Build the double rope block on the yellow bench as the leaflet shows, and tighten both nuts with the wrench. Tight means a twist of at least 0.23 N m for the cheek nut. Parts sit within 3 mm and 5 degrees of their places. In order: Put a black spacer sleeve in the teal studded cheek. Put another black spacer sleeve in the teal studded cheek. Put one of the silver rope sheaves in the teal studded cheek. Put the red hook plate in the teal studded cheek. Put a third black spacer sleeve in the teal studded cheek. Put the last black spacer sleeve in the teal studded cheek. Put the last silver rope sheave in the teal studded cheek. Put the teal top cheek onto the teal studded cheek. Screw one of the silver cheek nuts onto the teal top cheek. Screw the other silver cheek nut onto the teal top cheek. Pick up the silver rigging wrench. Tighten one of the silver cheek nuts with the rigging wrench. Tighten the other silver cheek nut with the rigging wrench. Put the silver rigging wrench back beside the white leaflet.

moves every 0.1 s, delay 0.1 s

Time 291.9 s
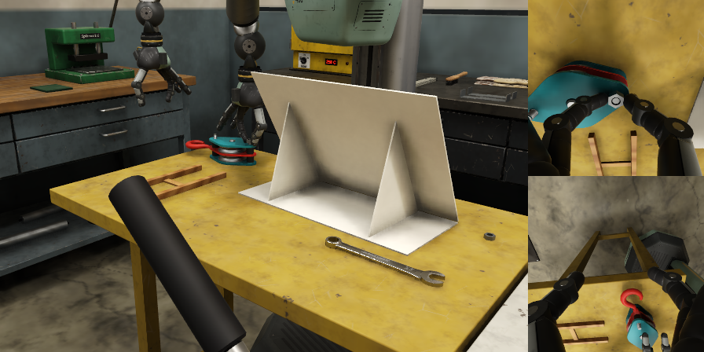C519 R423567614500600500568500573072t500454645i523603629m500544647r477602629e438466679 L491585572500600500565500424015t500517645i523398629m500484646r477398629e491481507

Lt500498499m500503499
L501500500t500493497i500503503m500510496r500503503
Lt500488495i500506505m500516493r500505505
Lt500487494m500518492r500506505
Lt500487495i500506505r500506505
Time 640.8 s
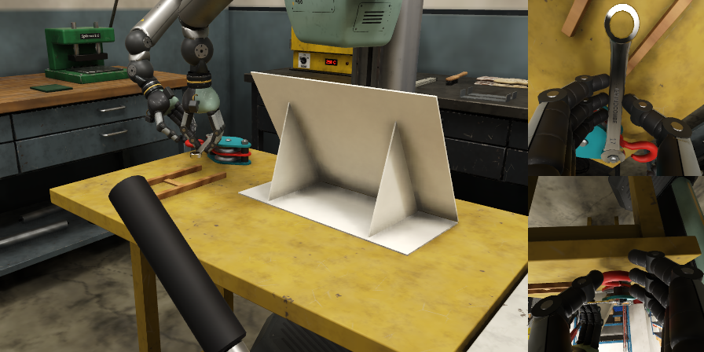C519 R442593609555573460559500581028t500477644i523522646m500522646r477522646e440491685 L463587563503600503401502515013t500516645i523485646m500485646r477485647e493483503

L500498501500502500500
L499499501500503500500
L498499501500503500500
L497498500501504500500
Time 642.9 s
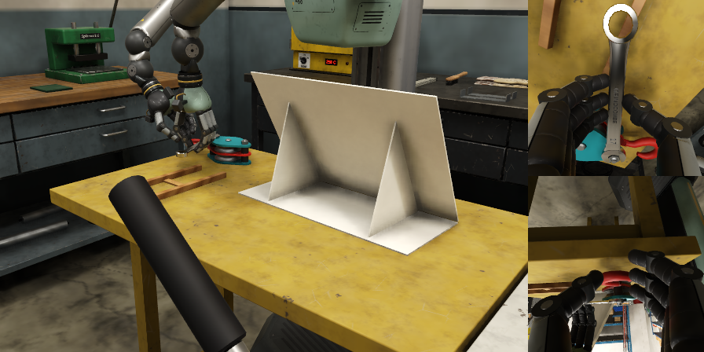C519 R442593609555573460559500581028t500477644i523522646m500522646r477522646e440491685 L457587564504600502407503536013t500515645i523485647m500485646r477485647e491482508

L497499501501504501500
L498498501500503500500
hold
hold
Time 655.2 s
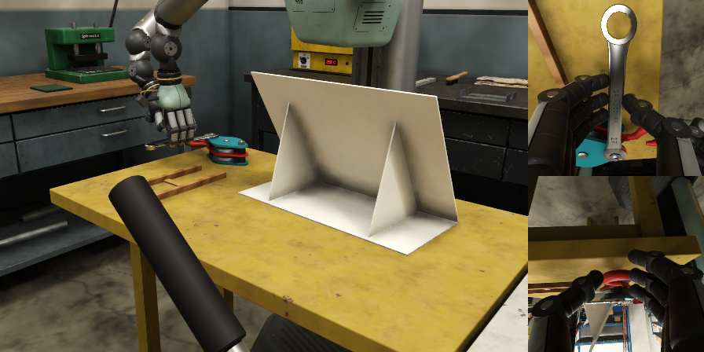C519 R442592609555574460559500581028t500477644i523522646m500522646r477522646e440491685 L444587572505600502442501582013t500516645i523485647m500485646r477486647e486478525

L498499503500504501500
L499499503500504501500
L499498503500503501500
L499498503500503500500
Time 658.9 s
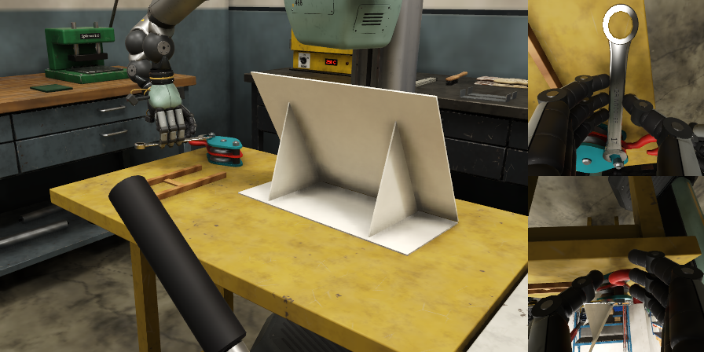C519 R442593609555573460559500581028t500477644i523522646m500522646r477522646e440491686 L439587571504600500449502586013t500516645i523485646m500485647r477486647e485480528

L503492488500494499500
L508493485500492499500i500507498r500508497
L516495482500490500500
L523497480500489500500
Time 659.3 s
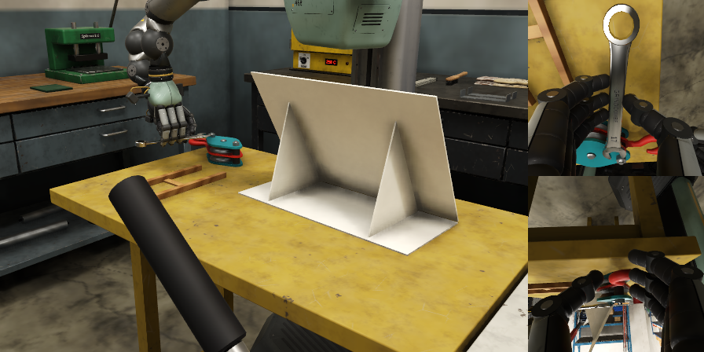C519 R442593609555573460559500581028t500477644i523522646m500522646r477522646e440491686 L441584566505600500440503580013t500516645i523485646m500485647r477486647e486478523

R502499500500501500500 L526497479501488500500
R503499501500502500500 L527497479501487500500
R504500502500503500500 L527498479500487499500
R504500504500504500500 L527499478500487499500
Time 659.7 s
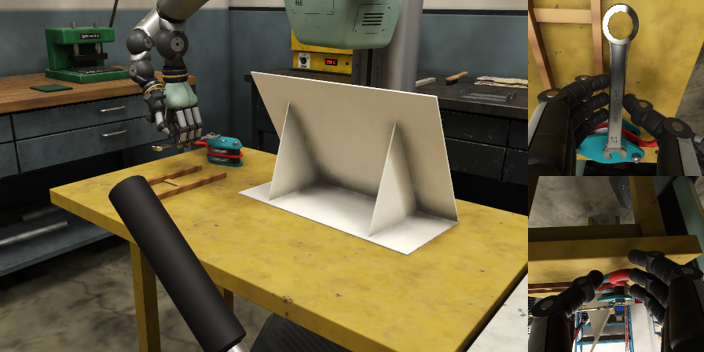C519 R442593609554573459561500579028t500477644i523522646m500522646r477522646e441491686 L452583557505600502426502567013t500516645i523485646m500485647r477486647e491478508

R505500505500505500500 L525499478500488500500
R505499505500506501500 L525499478500488500500e515498474
R506499505500506501500e508500513 L525499479500487499500
R506500505500506500500 L526499480500487499500
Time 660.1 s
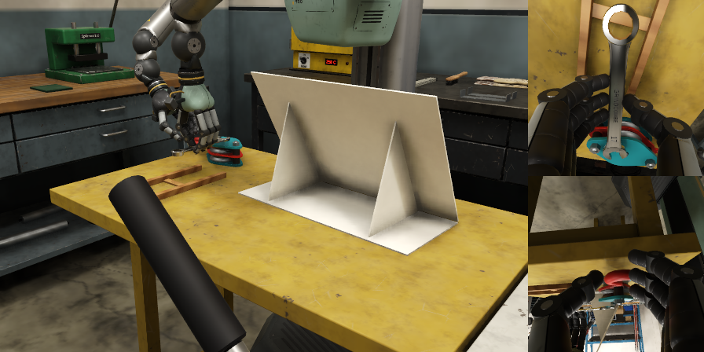C519 R443592611550574455567500574028t500477644i523522646m500522646r477522646e443491691 L462583547504600503414502552013t500516645i523485646m500485647r477486647e498478494

R506500506500507499500 L526500479500488500500e519501475
R505497505500507500500 L524498480500488500500
R506499504500505500500 L523502484500489499500
R505500503500504500500 L519503489500491500500
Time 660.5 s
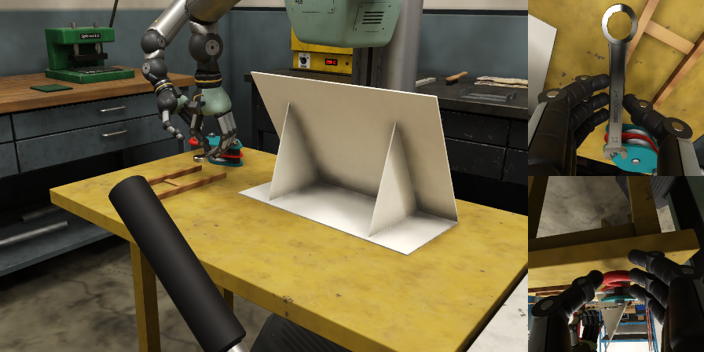C519 R446593613546573450574499567028t500477644i523522646m500522646r477522646e448491698 L473583539504600503406503534013t500516645i523485646m500485647r477486647e507478483

R503500503500503500500 L514502492500494500500
R503500502500502500500 L510501494501496500500
R502499501 L505500497500498500500
L503500499500499500500
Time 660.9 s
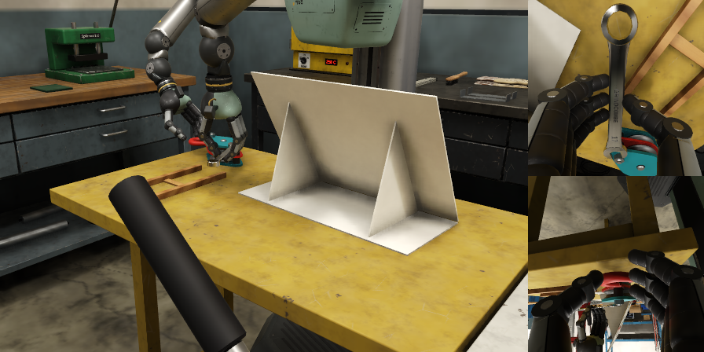C519 R447593614544573448577499564028t500477644i523522646m500522646r477522646e450491700 L478585535504600504403502526013t500516645i523485646m500485647r477486647e512480478

hold
hold
L499498499500499500500
L496498499501497500500
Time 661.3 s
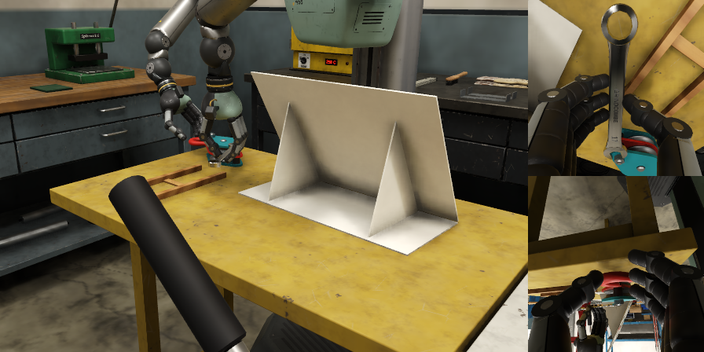C519 R446593614544573448577499564028t500477644i523522646m500522646r477522646e450491700 L478585536504600504403503525013t500516645i523485646m500485647r477486647e512480478

L494498500501495500500
L493498501501493500500
L492498501501491500500
L491498502501490500500
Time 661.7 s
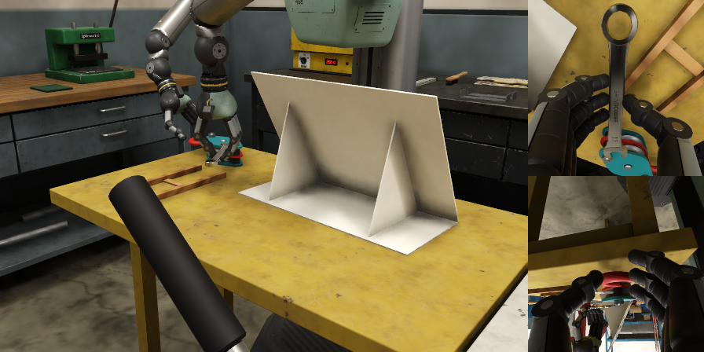C519 R446593614544573448577499564028t500477644i523522646m500522646r477522646e450491700 L474584536504600506401503517013t500516645i523485646m500485647r477486647e511481478

L491499503501489500500
L491499503501489500500
L492500503500489500500
L493500504500489501500
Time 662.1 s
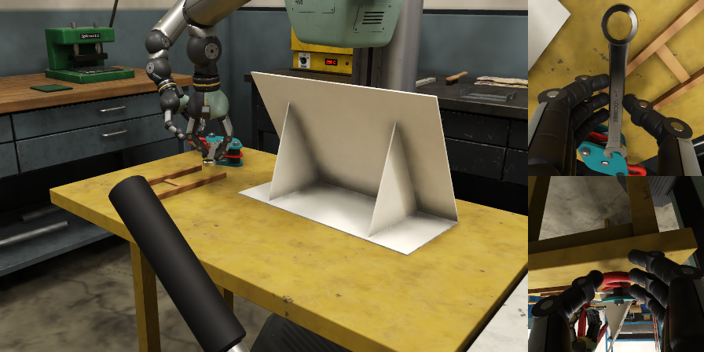C519 R446593614544573448577499564028t500477644i523522646m500522646r477522646e450491700 L470584537503600507400503500013t500516645i523485646m500485647r477486647e510482479

L493500504500490501500
L493499504500490500500
L494500504500489500500
L494501504500489500500
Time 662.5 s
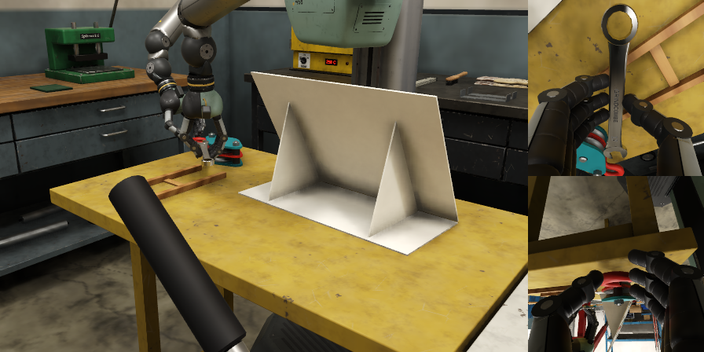C519 R446593614544573448577499564028t500477644i523522646m500522646r477522646e450491700 L466585539502600507401503484013t500516645i523485646m500485647r477486647e508484481

L494501504500489501500
L494501504501489501500
L495502503501490500500
L495504502500490500500
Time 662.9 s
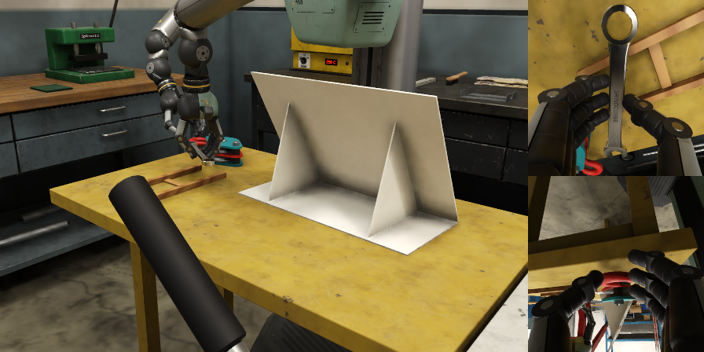C519 R446593614544573448577499564028t500477644i523522646m500522646r477522646e450491700 L463586541500600508406503467013t500516645i523485646m500485647r477486647e507486483

L496508503500489500500
L497511503500490500500
L499511502500492501500e497507504
L500510500500493501500
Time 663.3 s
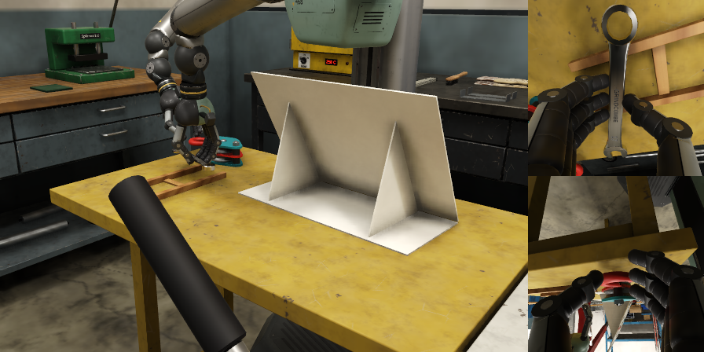C519 R446593614544573448577499564028t500477644i523522646m500522646r477522646e450491700 L461590543499600508412503453013t500516645i523485646m500485647r477486647e505489485

L500507500500495501500
L501505500500497500500
L502502500
hold
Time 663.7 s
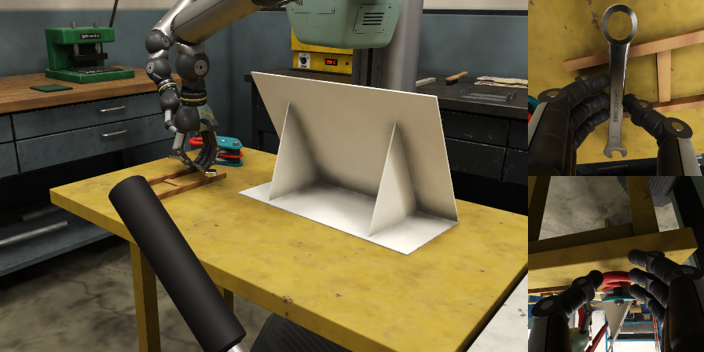C519 R446593614544573448577500564028t500477644i523522646m500522646r477522646e450491701 L460593543498600507415502447013t500516645i523485646m500485647r477486647e505491486

hold
L501500500
L501502500
L501503500
L501503500
